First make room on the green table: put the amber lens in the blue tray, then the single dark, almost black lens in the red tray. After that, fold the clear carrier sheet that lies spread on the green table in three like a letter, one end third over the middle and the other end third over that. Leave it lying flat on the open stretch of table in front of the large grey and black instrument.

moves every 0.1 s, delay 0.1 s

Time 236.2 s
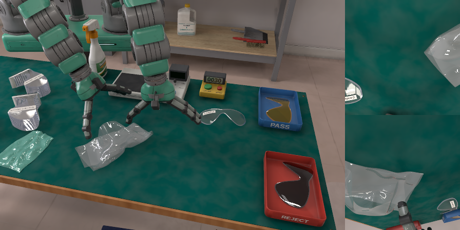C537 R452643434544590494541486590126t500398626i512603628m488603628e389541475 L492643424513599499401513509126t500602625i512398629m488398629e466532469

R500512498 L498515500
R500515498 L498518501
R501516499 L499518501
R501515499 L500516500
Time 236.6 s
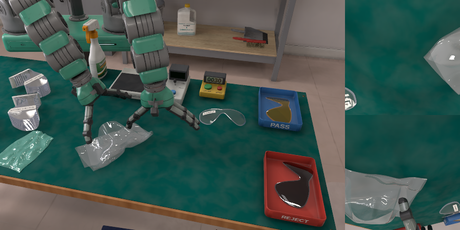C537 R452648434544590494542485590126t500398626i512603628m488603628e389544474 L492649425512599500401512509126t500602625i512398629m488398629e466535468

R500513499 L499514499
R500510499 L499511499
R500508500 L500508500
L500505500
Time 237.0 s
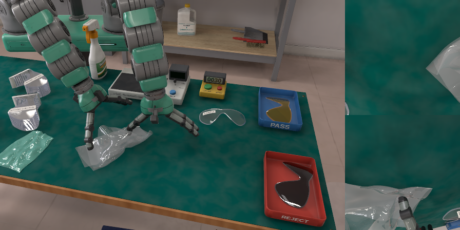C537 R452654433544590494542486590126t500398626i512603628m488603628e391549473 L491654424513599499401513509126t500602625i512398629m488398629e466540466

R500502500 L500504501
R498502500 L501503502
R497502499 L502503503
R495501498 L502502504t500499501
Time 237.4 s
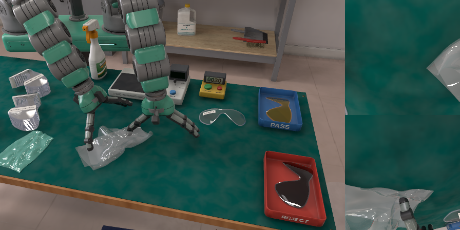C537 R452654433544590493542487590126t500398625i512603628m488603628e391549474 L492655425511599499401511509126t500603625i512398629m488398629e467540466

R494501498t500501500 L503502505
R494501498 L504502506
R493501498 L504502506t500498501
R493501497t500499500 L504502506
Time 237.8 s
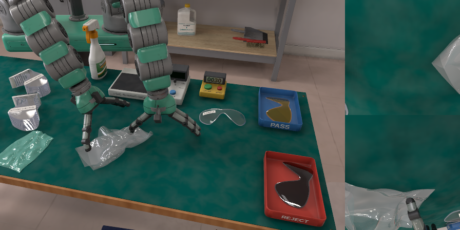C537 R450654432544590493541487590126t500399626i512603628m488603628e389549473 L493655426511599499401511508126t500603625i512398629m488398629e468540467

R492501497 L504502506
R493502497t500498499 L505502506
R493501498 L505502506
R493501498 L505502506
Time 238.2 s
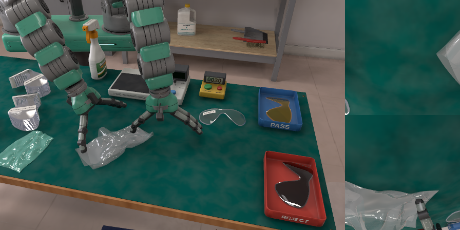C537 R448654431544590493541487590126t500398626i512603628m488603628e387549472 L495655428511599499401511508126t500602625i512398629m488398629e469539468

R494501498 L504502506
R495501498 L503502505
R497501499 L503502504
hold
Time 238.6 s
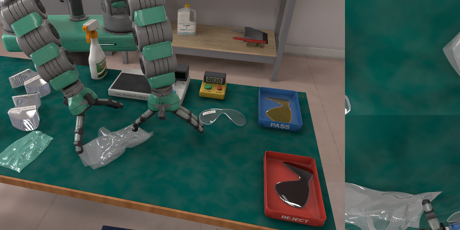C537 R445654430544590493541487590126t500398625i512603628m488603628e385549472 L496655430511599499401511508126t500602625i512398629m488398629e470538469

R499501500 Lt500499501
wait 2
R500501500
R500501500502500500500
R500499501502498503500
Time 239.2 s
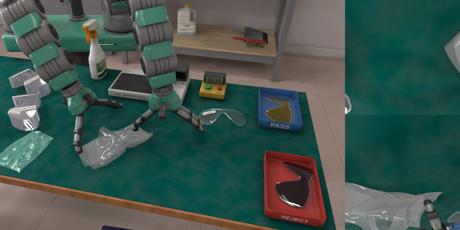C537 R445654430543590493541487590126t500398625i512603628m488603628e385549471 L496655430511599499401511508126t500602625i512398629m488398629e471538469

R501497502503496506500
R501494503504494509500
R501493505504492513500
R502495506503491515500
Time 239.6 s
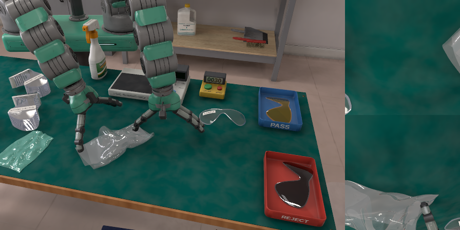C537 R445652431534594499536487592126t500398625i512603628m488603628e390548471 L496655430511599499401511508126t500602625i512398629m488398629e471538469

R503499506503491515500
R503503507503491516500
R503502506502491515500
R503503506501493512500
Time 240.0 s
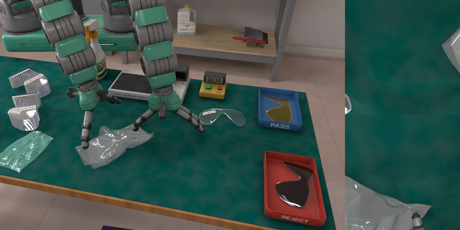C537 R445652434513599506526491596126t500398625i512603628m488603628e404548473 L496655430511599499401511508126t500602625i512398629m488398629e471538469

R502504503500495509500
R501506502500497505500
R501508501 Lt500498502
R501508500
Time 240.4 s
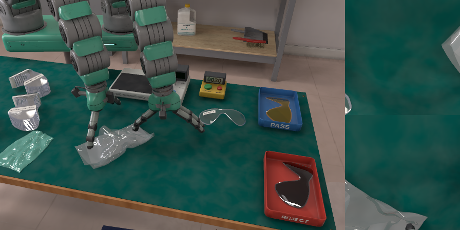C537 R446654436502600507521493598126t500398625i512603628m488603628e413551475 L496655430511599499401511508126t500602625i512398629m488398629e471538469

R501507500
R500505500
hold
R498502500t500501500
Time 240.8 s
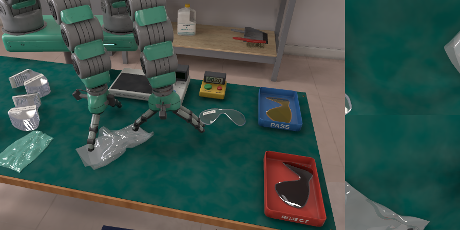C537 R446656435502600506521494598126t500398625i512603628m488603628e414552474 L496655430511599499401511508126t500603625i512398629m488398629e471538469

R497502499
R495502499 Lt500497502
R494502499
R493502498t500499500
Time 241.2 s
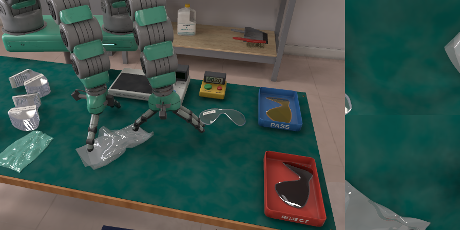C537 R445656435502600505520495598126t500399626i512603628m488603628e413552474 L496655430511599499401511508126t500602625i512398629m488398629e471538469

R492501497
R492501497
R493501497
R493501497
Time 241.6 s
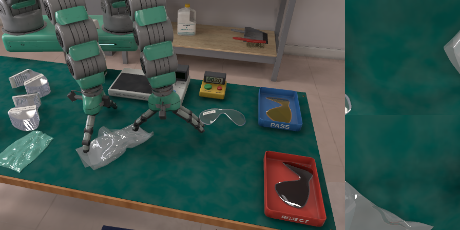C537 R442657434502600505520494598126t500397625i512603628m488603628e412552473 L496655430511599499401511508126t500602625i512398629m488398629e471538469

R492501497
R492501497
R493501497
R494501497
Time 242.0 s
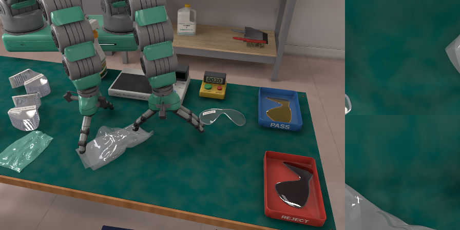C537 R440657433501600505520494598126t500397625i512603628m488603628e410551473 L496655430511599499401511508126t500602625i512398629m488398629e471538469

R495501497t500501501
hold
R498501499
Lt500498502
hold
